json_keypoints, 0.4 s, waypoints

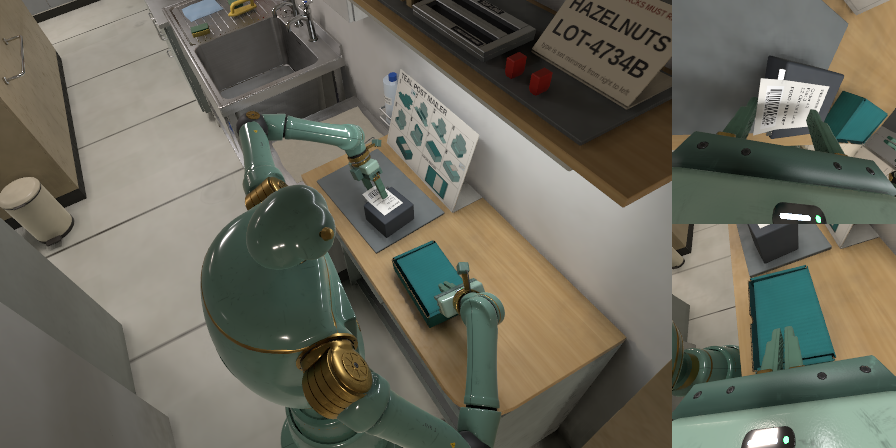R 399 -16 126, -1 77 -64, 100 3 3, 4. L 380 400 102, 18 -38 -91, 25 -87 42, 68. Base. Camera 71 -570 1212, 10 63 -77, 93 -34 -16
{"right": {"points": [399.7, -107.6, 203.5, 386.8, -16.2, 125.8, 411.2, -15.4, 126.6]}, "left": {"points": [358.1, 445.5, 210.6, 390.9, 361.3, 120.3, 369.0, 437.7, 83.5]}, "base": [0.0, 0.0, 0.000]}

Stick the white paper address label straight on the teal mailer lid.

{"right": {"points": [399.7, -107.7, 203.4, 385.4, -16.4, 125.7, 412.6, -15.4, 126.5]}, "left": {"points": [358.7, 445.5, 218.2, 389.2, 368.6, 124.4, 371.7, 430.2, 94.8]}}
